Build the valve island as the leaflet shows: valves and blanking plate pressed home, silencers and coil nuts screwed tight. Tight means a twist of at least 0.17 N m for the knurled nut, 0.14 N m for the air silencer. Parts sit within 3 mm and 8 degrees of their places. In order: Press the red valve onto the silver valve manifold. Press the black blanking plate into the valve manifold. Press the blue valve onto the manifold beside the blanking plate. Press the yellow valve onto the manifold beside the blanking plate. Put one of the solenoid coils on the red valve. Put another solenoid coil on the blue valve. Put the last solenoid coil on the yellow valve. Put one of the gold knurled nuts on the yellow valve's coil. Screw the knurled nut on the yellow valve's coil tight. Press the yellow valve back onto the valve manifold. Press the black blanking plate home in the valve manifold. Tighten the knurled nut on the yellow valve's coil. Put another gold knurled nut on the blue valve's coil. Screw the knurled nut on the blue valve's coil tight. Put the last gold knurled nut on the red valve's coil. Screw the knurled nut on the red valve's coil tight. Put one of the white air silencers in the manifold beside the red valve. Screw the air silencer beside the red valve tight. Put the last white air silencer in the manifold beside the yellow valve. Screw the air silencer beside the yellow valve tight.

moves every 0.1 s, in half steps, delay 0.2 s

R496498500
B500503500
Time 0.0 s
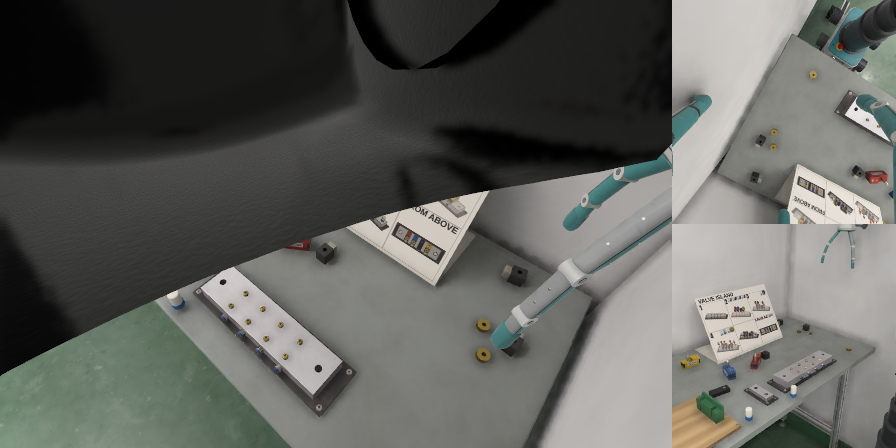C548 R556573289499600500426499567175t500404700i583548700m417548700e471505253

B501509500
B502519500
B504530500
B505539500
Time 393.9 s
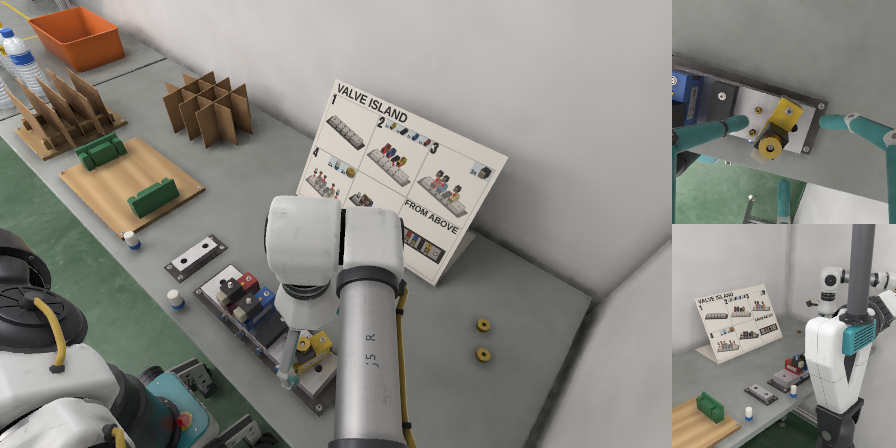C548 R492651313500600499555499417090t500449699i544526699m455526699e494583225

R496510502500502500500
R496510502500502500500
R496510502
R496510500
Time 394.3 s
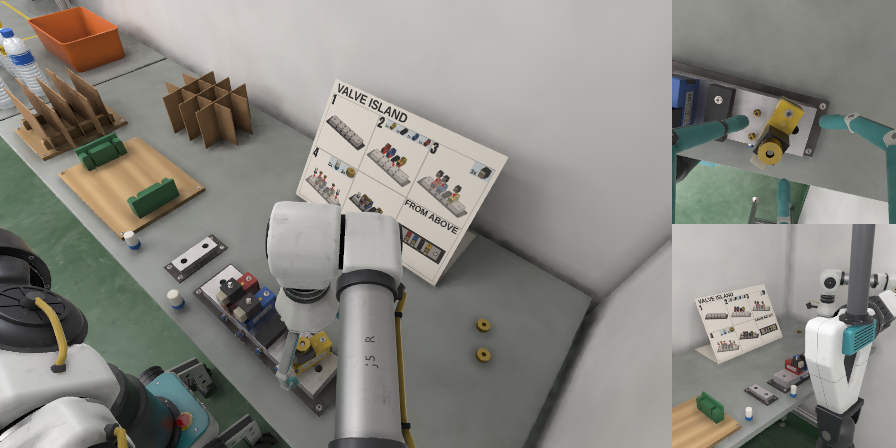C548 R492654313500600499554500416090t500449699i544526699m455526699e494583225

R496512502
R496512502
R496512502
R498512502
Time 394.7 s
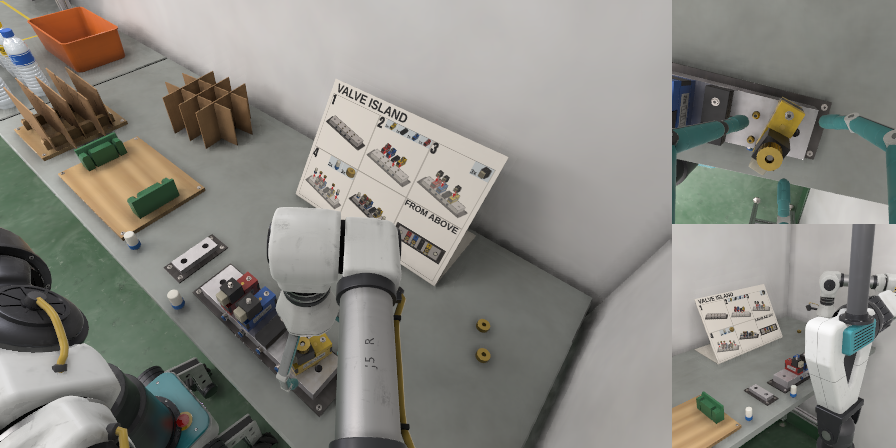C548 R492656313500600499553499415090t500449699i544526699m455526699e494584225

R498512500
R498512500
R498510500
R496506502
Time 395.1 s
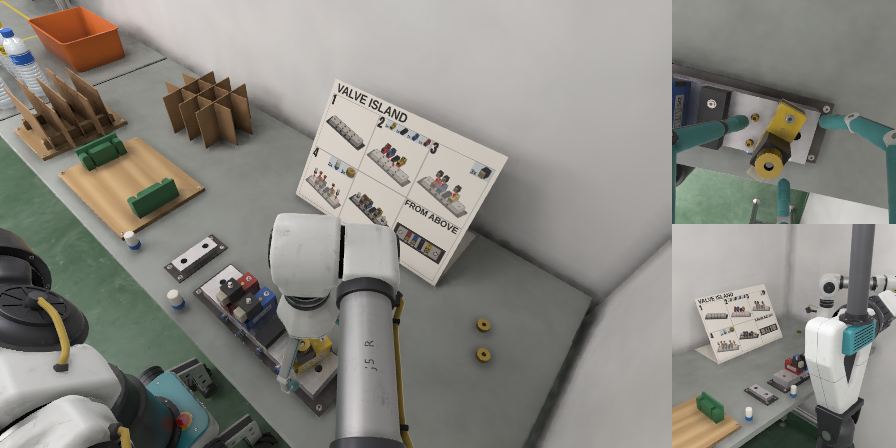C548 R492659313500600499553499415090t500449699i544526699m455526699e494584225

hold
hold
hold
Rt500503500i498498500m503499500
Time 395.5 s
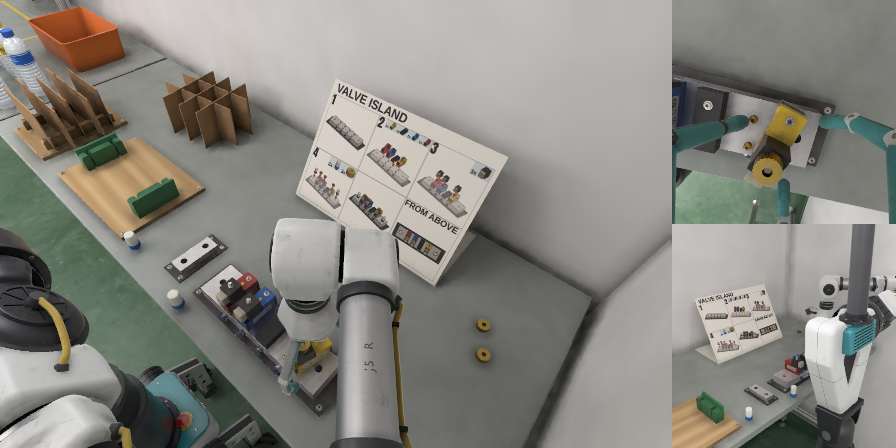C548 R492660314500600499553500415090t500449699i544526699m455526699e494584225

Rt500505500i496497500m505498500
Rt500505500i496497500
Rt500505500i495498500m504497500
Rt500505500i496498500m504497500
Rt500505500i496498500m504497500
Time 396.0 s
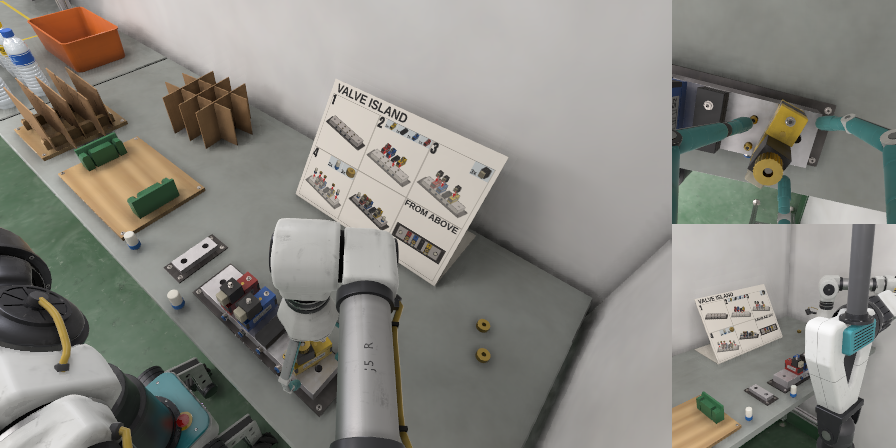C548 R492660314500600499553500415079t500455699i540523699m460523699e494584225

Rt500505500i496498500m504498500
Rt500505500i496498500m504498500
Rt500505500i496498500m504498500
Rt500505500i496497500m504498500
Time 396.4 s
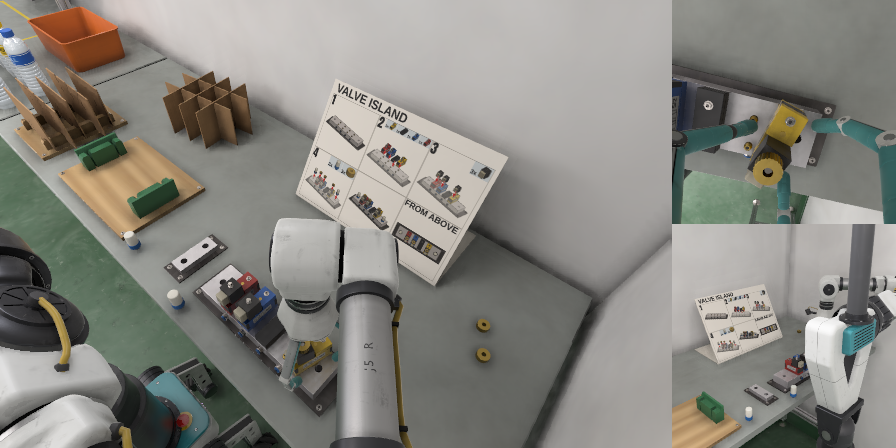C548 R492660314500600499553500415066t500462699i535520699m465520699e494584225

Rt500505500i496497500m504498500
Rt500505500i496497500m504498500
Rt500505500i496498500m504497500
Rt500505500i496498500m504497500
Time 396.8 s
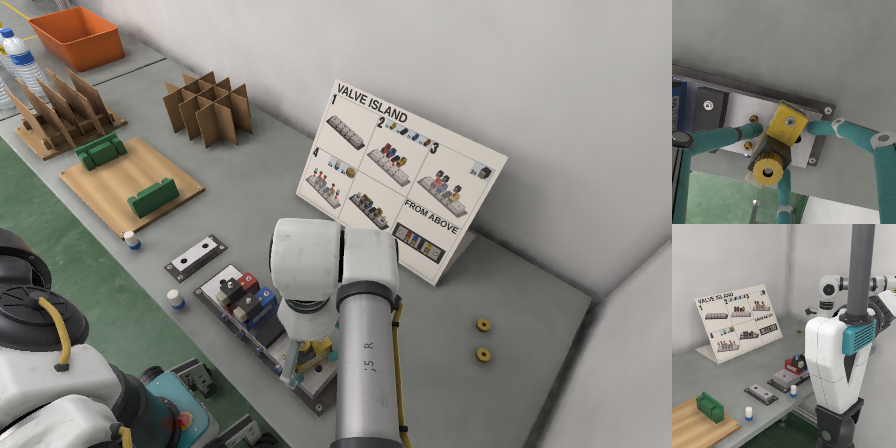C548 R492660314500600499553500415055t500468699i530517699m470518699e494584225

Rt500499500i496498500m504497500
Rt500499500i496498500m504498500
Ri496498500m504498500
Ri496498500m504498500
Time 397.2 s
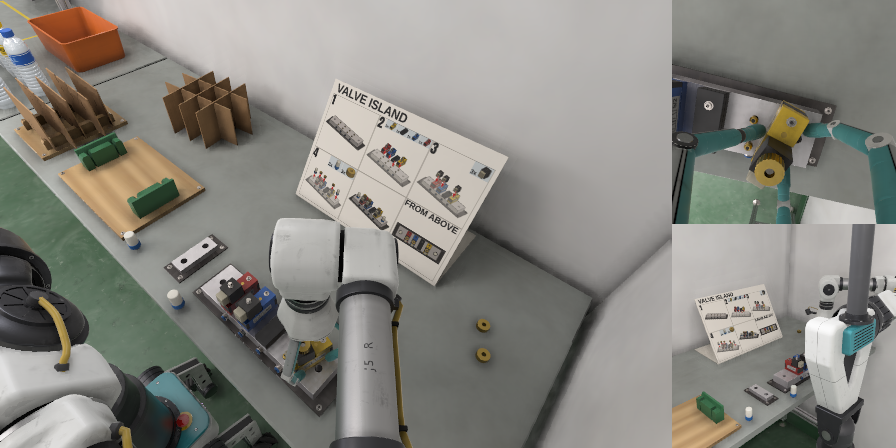C548 R492660314500600499553500415046t500469700i525514699m475514699e494584225

Ri496498500m504498500
Ri496498500m504498500
Ri496498500m504498500
Ri496497500m504497500
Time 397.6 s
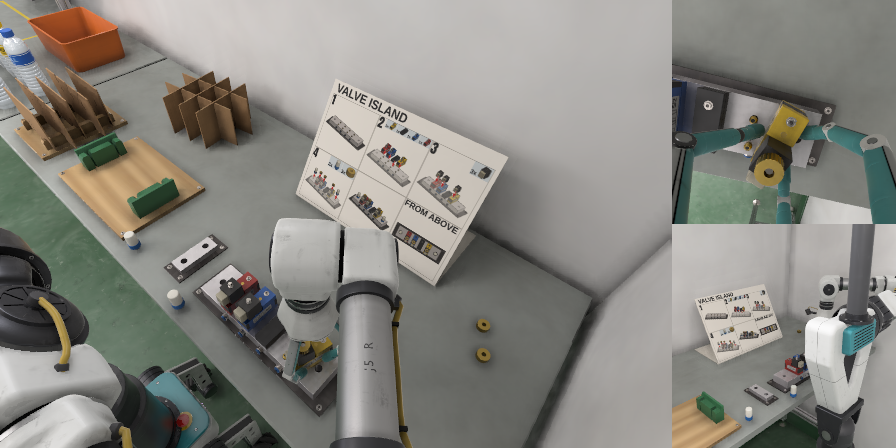C548 R492660313500600499553500415039t500469700i520512699m480512699e494584225

Ri496497500m504497500
Ri500499500m504497500
Ri501500500m505497500
Rm505497500
